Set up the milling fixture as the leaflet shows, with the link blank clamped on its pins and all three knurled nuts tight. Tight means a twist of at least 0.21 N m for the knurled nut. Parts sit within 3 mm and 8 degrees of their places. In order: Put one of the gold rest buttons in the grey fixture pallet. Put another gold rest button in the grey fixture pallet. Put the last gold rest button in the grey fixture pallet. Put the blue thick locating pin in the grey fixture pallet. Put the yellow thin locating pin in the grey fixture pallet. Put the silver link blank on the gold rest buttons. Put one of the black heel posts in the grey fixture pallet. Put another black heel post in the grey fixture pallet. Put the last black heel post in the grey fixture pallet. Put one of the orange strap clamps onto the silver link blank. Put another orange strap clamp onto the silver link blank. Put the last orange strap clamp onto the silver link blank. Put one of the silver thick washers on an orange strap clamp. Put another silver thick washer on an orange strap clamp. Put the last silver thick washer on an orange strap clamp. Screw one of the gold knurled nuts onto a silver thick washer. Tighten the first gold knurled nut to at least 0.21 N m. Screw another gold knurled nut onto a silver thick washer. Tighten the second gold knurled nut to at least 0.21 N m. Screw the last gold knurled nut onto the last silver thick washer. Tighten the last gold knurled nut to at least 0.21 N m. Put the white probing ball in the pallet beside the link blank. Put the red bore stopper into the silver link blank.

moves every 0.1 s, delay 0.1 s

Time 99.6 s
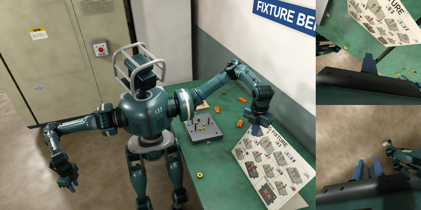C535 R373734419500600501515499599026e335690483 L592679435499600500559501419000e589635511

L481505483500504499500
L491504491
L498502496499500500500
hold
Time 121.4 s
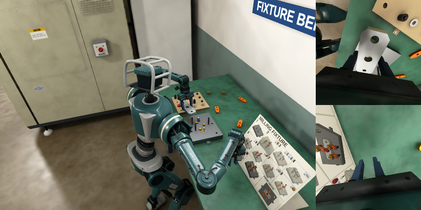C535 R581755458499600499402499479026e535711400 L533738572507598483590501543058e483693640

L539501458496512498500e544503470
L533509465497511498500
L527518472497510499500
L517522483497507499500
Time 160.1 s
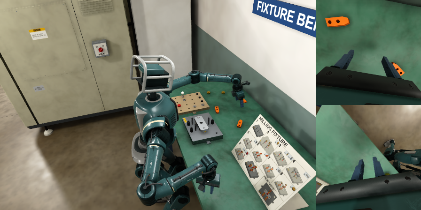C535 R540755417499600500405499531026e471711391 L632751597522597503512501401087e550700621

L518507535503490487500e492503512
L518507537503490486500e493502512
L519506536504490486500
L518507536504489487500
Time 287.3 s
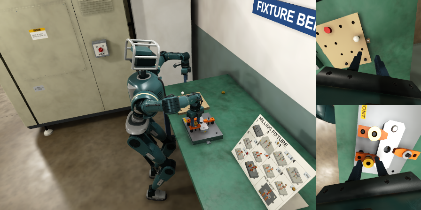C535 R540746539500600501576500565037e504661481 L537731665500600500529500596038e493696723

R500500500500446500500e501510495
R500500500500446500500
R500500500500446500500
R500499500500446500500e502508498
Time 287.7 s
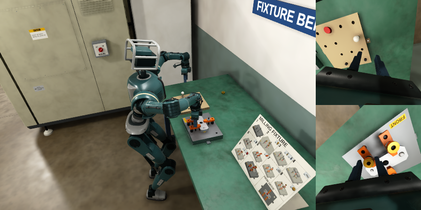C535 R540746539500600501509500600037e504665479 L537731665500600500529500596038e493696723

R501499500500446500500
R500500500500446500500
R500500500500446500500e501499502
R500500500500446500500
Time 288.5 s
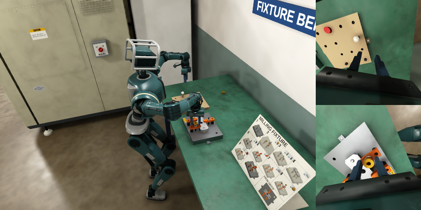C535 R541746538499600500401499510037e504668477 L537731665500600500529500596038e493696723

R500500500500446500500
R500500500500446500500
R500500500500446500500e500497501
R500499500500446500500
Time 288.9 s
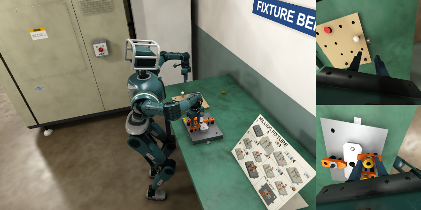C535 R541746538500600500422499438037e504668477 L537731665500600500529500596038e493696723

R500499500500446500500
R500500500500446500500
R500500500500446500500e499497501
R500499501500446500500
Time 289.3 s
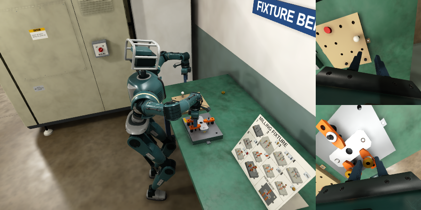C535 R541745539500600499488499401037e504668477 L537731665500600500529500596038e493696723

R500499501500449500500
R500500500501467500500
R500500499501487500500
hold
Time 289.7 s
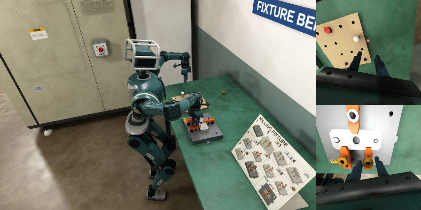C535 R541745539500600500544500410037e504668477 L537731665500600500529500596038e493696723

R500500500500500500463
hold
hold
hold
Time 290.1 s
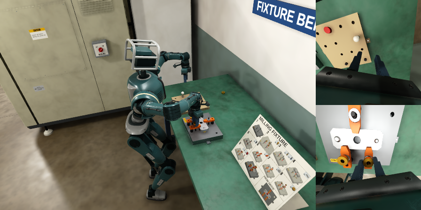C535 R541745539500600500545500411028e504668477 L536731665500600500529500596038e493696723

R500500499499504500500
R500500499499522500500
R500500499500541500500
R500500499500552500500
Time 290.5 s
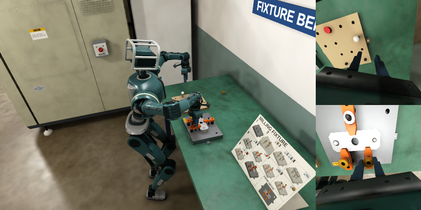C535 R541745539500600500527500404027e504667477 L537731665500600500529500596038e493696722

R500501499499555500500e500493504
R500501499499555500500
R500501499500555500500
R500501500500554500500
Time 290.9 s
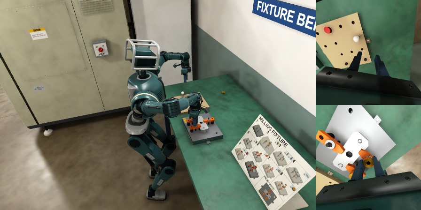C535 R541745539500600500451500413027e504664479 L536731665500600500529500596038e493696722

R500501500500554500500
R500501500500554500500
R500501500500555500500e500492505
R500501500500553500500
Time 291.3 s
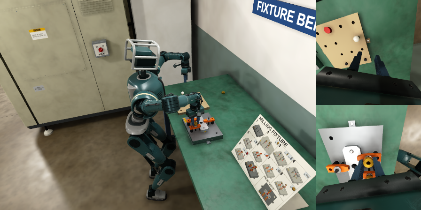C535 R541745539500600500404500472027e503660481 L536731665500600500529500596038e493696722

R500501499500554500500e500497502
R500501499500554500500e500501500
R500501499500554500500e500501500
R500501499500555500500e500502499
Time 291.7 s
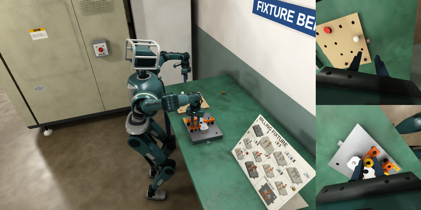C535 R540745539500600500412500547027e503658482 L536731665500600500529500596038e493696723

R500501499500555500500
R500501499500554500500e500501500
R501501499500554500500e501503498
R500501499500554500500
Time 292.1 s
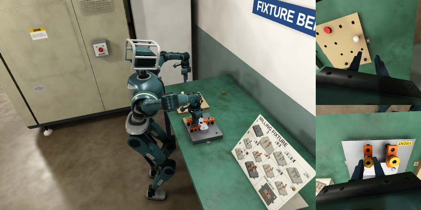C535 R540745539500600500470500596027e503658483 L536731665500600500529500596038e493696723

R500501499500554500500e500501499
R500501499500554500500
R500500498500554500500e499500500
R500501498500554500500e500503498
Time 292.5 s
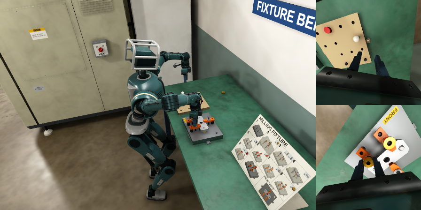C535 R540745539500600500546500589027e503658483 L536731665500600500529500596038e493696723

R501501498500555500500
R501501498500555500500e501500500
R501501498500554500500e500502498
R501501498500554500500
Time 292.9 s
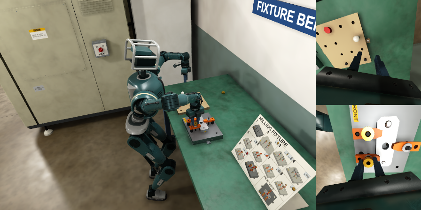C535 R540745539500600501595500531027e503658483 L536731665500600500529500596038e493696723

R501501499499551500500e499493505
R501501499499533500500
R500501498500513500500
hold
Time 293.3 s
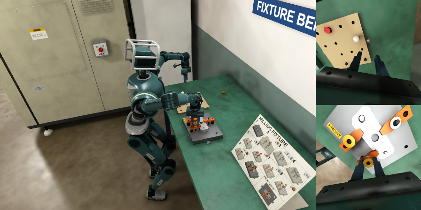C535 R541745539500600501597500474027e503657484 L536731665500600500529500596038e493697722

hold
R500501499499500500515
R501501499499500500510
hold
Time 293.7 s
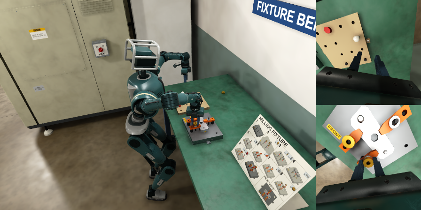C535 R541745539500600500596500473031e503656484 L537731665500600500529500596038e493697723

R500500500500499500500
R500499500500496500500
R500499500500478500500
R500500500500458500500
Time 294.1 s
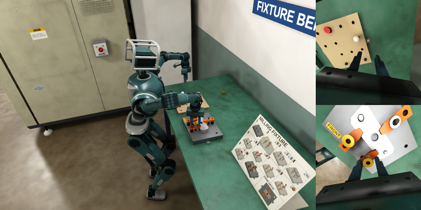C535 R541745539500600500598500478037e503656484 L537731665500600500529500596038e493697722

R500501500500448500500
R500500500500447500500
R500500501500446500500e502512492
R500500500500446500500
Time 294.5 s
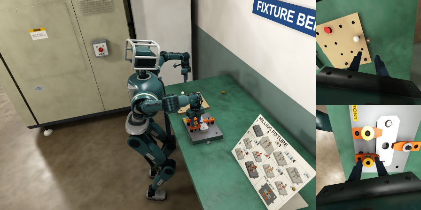C535 R541745539500600500587500549037e503660482 L537731665500600500529500596038e493697722

R500500500500446501500
R500500500500446500500
R500500500500446500500e501510495
R499501500500447500500
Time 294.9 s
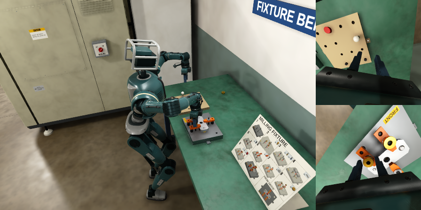C535 R540746539500600500527500596037e504664479 L537731665500600500529500596038e493696723

R500501500500447500500
R500500500500445500500
R500499500500446500500
R500499500500446500500e500500500
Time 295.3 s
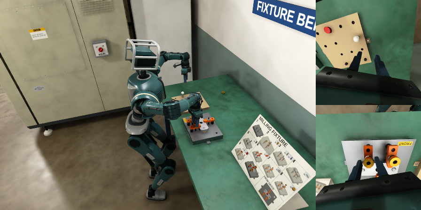C535 R540746539500600500452500588037e504667478 L537731665500600500529500596038e493696723

R500500500500446500500
R500500500500446500500
R500500500500446500500e500500500
R500500499500446500500
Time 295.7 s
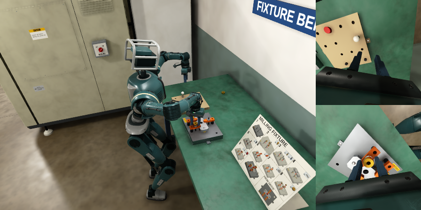C535 R541745538500600500405500530037e504668477 L537731665500600500529500596038e493696723

R500500500500445500500
R500500500500446500500
R500500500500446500500e500497502
R501500500500446500500
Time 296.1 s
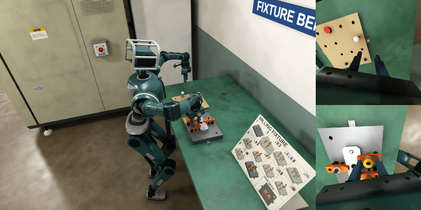C535 R541746538500600500411500454037e504668477 L537731665500600500529500596038e493696723

R501500500500446500500
R500500500500446500500
R500500500500446499500e499495502
R500500500500445499500
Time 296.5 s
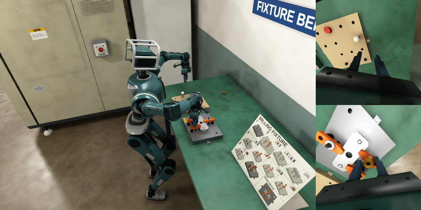C535 R541745539500600500469500405037e504668477 L537731665500600500529500596038e493696723

R500500500500446500500
R500500500500450500500
R500500500500468500500
hold
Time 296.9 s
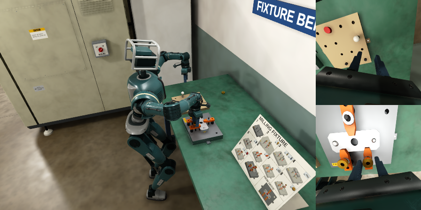C535 R541745539501600500540500408037e504668477 L537731665500600500529500596038e493696723

R500500500500498500500
R500500500500500500463
hold
hold
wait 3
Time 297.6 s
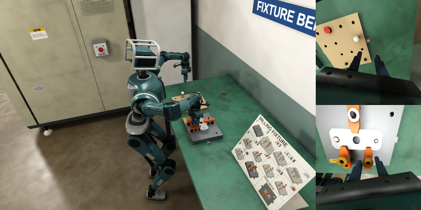C535 R541745539501600500545500411037e504668477 L537731665500600500529500596038e493696722

hold
hold
R500500499500504500500
R500500499500522500500
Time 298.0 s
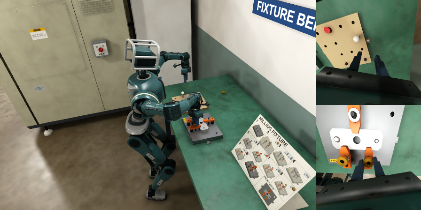C535 R541745539500600500545500411027e504668477 L536731665500600500529500596038e493696723

R500500499500541500500
R500500499500552500500
R501500499500554500500e499494503
R501500499500554500500
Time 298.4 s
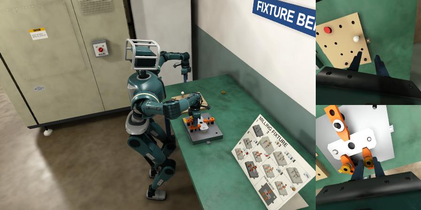C535 R541746539501600500498500400027e504666478 L537731665500600500529500596038e493696723

R501500499500555500500
R501500499500555500500
R501500499500555500500
R501500499500554500500e499492504
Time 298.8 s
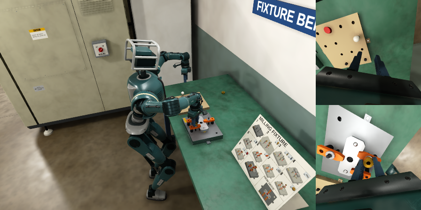C535 R541746539500600500428500430027e504662480 L536731665500600500529500596038e493696722

R501500499500554500500
R501500499500555500500
R501500499500555500500e499493505
R501500499500555500500e500500500
